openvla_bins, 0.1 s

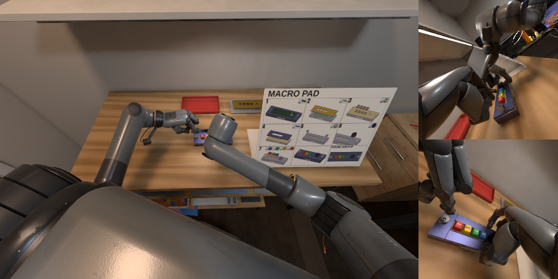R 44 -14 690, 0 56 83, 20 -81 55, 20, tips 17 21 108, 26 72 109, 6 44 75, -13 40 67. L -58 -39 660, 58 37 73, -79 44 42, 0, tips 23 -43 81, 23 -46 123, 6 -44 75, -13 -41 67. Head 22 56. Camera 595, 0 -56 -83

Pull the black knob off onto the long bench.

131 129 128 128 128 128 56 128 128 128 128 128 128 128 128 128 128 128 128 128 128 128 128 128 128 0 128 128 128 128 128 128 128 128 128 128 128 128 128 128
